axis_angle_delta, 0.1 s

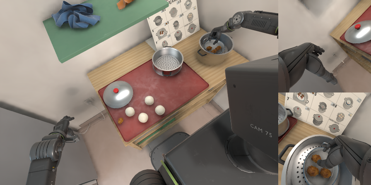R 499 -558 125, -10 24 -97, 96 -24 -15, 18, tips 13 18 105, 13 60 105, 6 37 62, -9 34 55, -18 34 49. L 449 405 208, 9 -1 -100, -99 14 -9, 81, tips 13 10 103, 18 -89 104, 3 -90 105, -11 -90 102, -24 -88 86. Base. Camera 133 146 793, 44 -15 -89, -53 -84 -13

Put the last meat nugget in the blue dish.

right position: 0.0 0.3 1.0; gripper: 1.8; thumb: 0.0 0.0 0.0; index: 0.0 0.0 0.0; middle: 0.0 0.0 0.0; ring: 0.0 0.1 -0.1; little: 0.0 -0.1 0.1
left position: 0.0 0.0 0.0; rotation: -0.61 -0.79 0.03 0.1
base: 0.0 0.0 0.0
